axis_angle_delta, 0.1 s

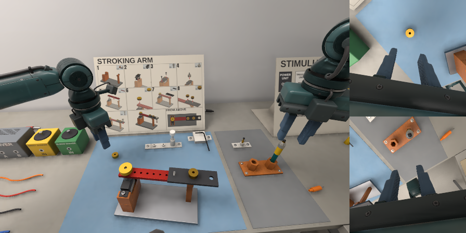R 357 -308 1038, -1 0 -100, -40 -92 0, 33. L 477 177 952, 0 -1 -100, -74 -67 1, 40. Base. Head -6 37. Camera 116 -9 1301, 79 -8 -60, -10 -100 0

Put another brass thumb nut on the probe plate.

right position: 0.0 0.0 0.0
left position: 1.4 -1.6 -4.3; rotation: -0.03 -0.31 0.95 1.6
base: 0.0 0.0 0.0
head: -0.1 0.0
